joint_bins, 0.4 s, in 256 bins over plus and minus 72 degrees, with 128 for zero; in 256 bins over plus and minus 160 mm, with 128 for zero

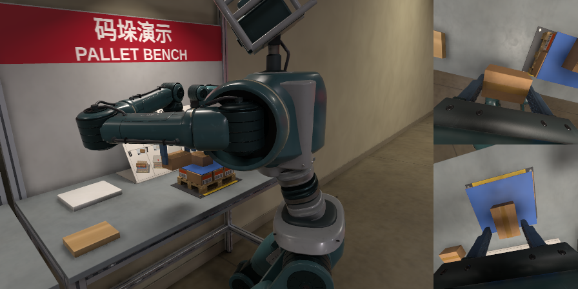R joints 87 63 -81 127 93 -96 88, 357 -234 149, 0 0 -100, 41 91 0, 63. L joints 88 12 -80 108 92 -99 -106, 345 -24 168, 0 0 -100, -37 -93 0, 82. Torso joints 376. Base. Camera -111 750 444, 36 -90 -26, -93 -37 -4

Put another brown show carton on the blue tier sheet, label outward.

128 128 128 128 128 128 128 146 128 128 128 128 128 128 128 177 128 127 110 126
